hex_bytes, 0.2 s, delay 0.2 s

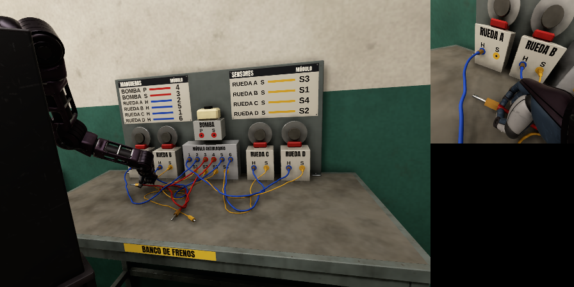R -354 402 1007, -44 89 12, 26 0 97, 0, tips 14 30 90, 16 46 92, 5 38 53, -8 35 47, -18 34 43. Base. Camera 423, -2 22 97, 100 7 0

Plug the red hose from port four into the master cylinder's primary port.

8A67F77FC7F8858801FEC800800800800800800800800800800800800800800800800800800
